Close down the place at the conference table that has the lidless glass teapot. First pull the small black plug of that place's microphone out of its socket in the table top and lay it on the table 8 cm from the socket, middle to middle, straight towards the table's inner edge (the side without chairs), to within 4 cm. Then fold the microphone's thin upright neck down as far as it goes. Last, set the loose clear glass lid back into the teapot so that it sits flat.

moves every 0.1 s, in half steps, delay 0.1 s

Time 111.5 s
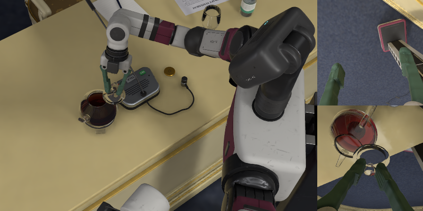C556 R473838485491594467596499473018e537797503 L503773341500600500513500599100e543703300

R444500503501522502500
R462512503501514502500
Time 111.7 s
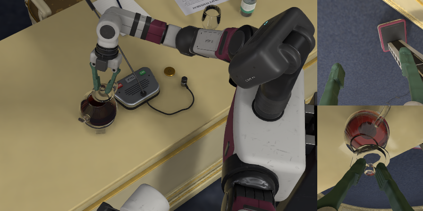C556 R468837485489594467594499467018e534796503 L503773341500600500513500599100e543703300

R479518501502508500500
R492512500
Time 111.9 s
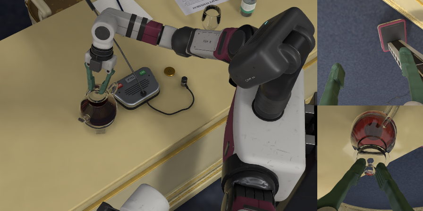C556 R464840486487594468592500462018e530796500 L503773341500600500513500599100e543703300

R500504500500500502500
hold
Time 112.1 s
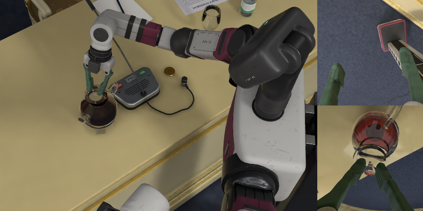C556 R464840486487594468592500462018e530796500 L503773341500600500513500599100e543703300

hold
R504504499
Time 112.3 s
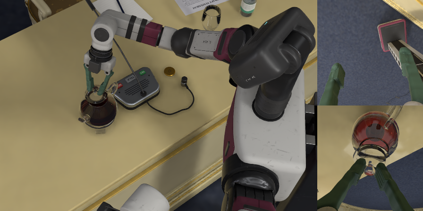C556 R464840486487594468592500462018e531796500 L503773341500600500513500599100e543703300

R506510499
R506514501
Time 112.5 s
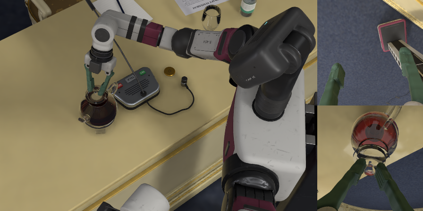C556 R465841486487594468592500462018e531797500 L503773341500600500513500599100e543703300

R504516501
R502516499
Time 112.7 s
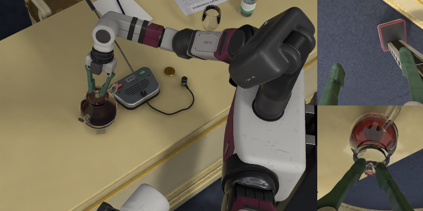C556 R465843486487594468592500462018e532797500 L503773341500600500513500599100e543703300

R502514499
R500512500
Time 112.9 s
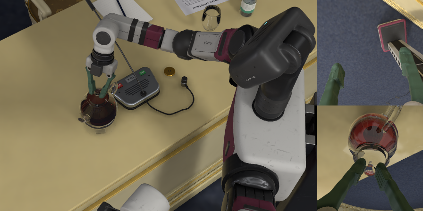C556 R465845486487594468592500462018e532798500 L503773341500600500513500599100e543703300

R500510502
R500508500
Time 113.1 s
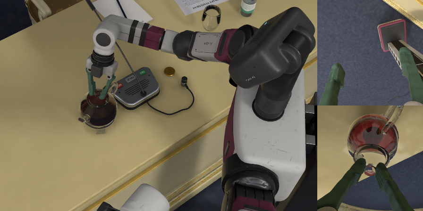C556 R465846486487594468592500462018e532798499 L503773341500600500513500599100e543703300

R500506500
hold
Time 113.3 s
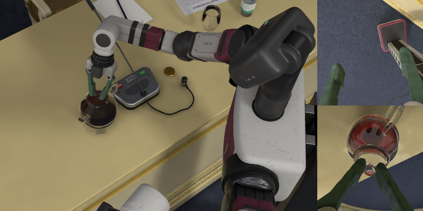C556 R465846486486594468592500462018e532798499 L503773341500600500513500599100e543703300

hold
hold
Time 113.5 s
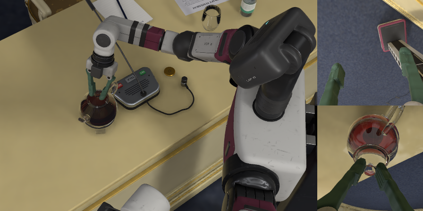C556 R465846486486594468592500462018e532798499 L503773341500600500513500599100e543703300

R500502500500500498526
hold
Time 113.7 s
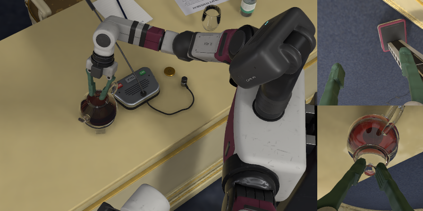C556 R465846486487594468592500462018e532798499 L503773341500600500513500599100e543703300

R500502500500500500500
hold
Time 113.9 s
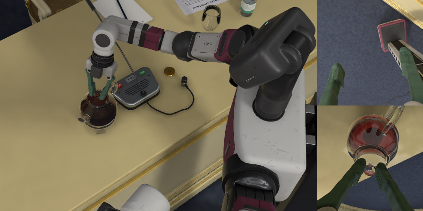C556 R465847486487594468592500462020e532798499 L503773341500600500513500599100e543703300

hold
hold
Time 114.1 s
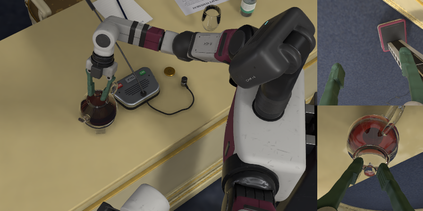C556 R465847486487594468592500462036e532798499 L503773341500600500513500599100e543703300

hold
hold
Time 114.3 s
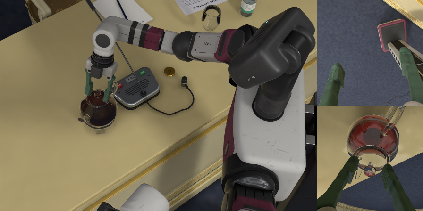C556 R465847486487594468592500462045e532798499 L503773341500600500513500599100e543703300

R500498500
R500488500
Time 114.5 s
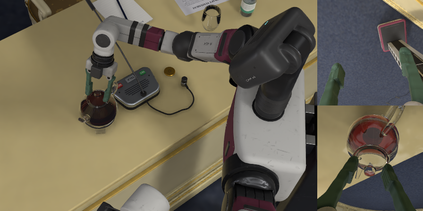C556 R465847486487594468592500462045e532798499 L503773341500600500513500599100e543703300

R500474500
R500456500
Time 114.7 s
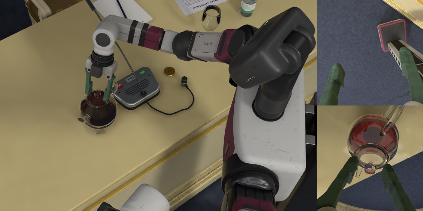C556 R465844486487594468592500462045e532797500 L503773341500600500513500599100e543703300

R500442500
R500436498
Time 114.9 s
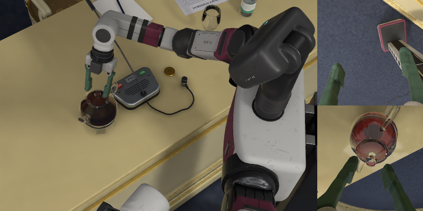C556 R465838486487594468592500462045e531796501 L503773341500600500513500599100e543703300

R500442500
R500458500
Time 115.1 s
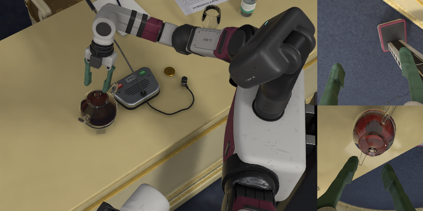C556 R465832486486594469592501462045e531794502 L503773341500600500513500599100e543703300

R500474500
R500486498
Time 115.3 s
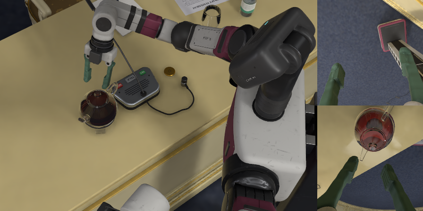C556 R465828486487594469592500462045e530793503 L503773341500600500513500599100e543703300

hold
R500500500
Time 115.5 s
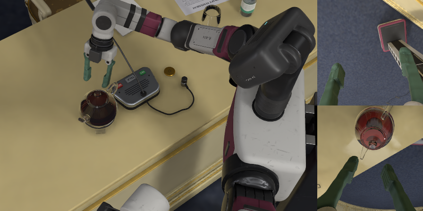C556 R465827485487594468592500462045e530792504 L503773341500600500513500599100e543703300

hold
hold
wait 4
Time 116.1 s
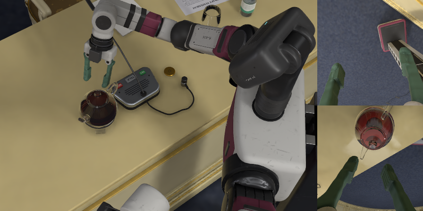C556 R465827486487594468592500462045e530792504 L503773341500600500513500599100e543703300

hold
hold
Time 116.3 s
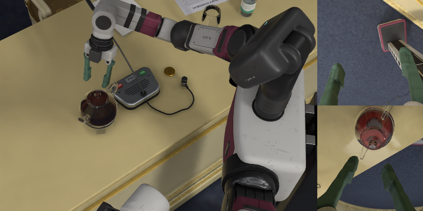C556 R465827486487594468592500462045e530792504 L503773341500600500513500599100e543703300

hold
hold
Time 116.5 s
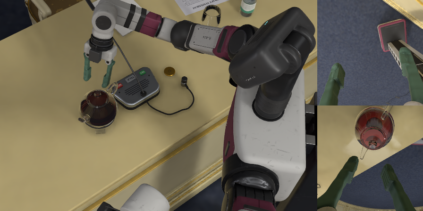C556 R465827486487594468592500462045e530792504 L503773341500600500513500599100e543703300

hold
hold
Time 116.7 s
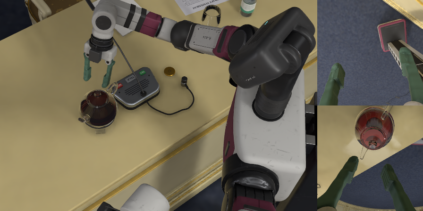C556 R465827485487594468592500462045e530792504 L503773341500600500513500599100e543703300

hold
hold
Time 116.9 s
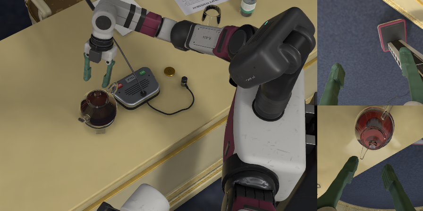C556 R465827485487594468592500462045e530792504 L503773341500600500513500599100e543703300

done
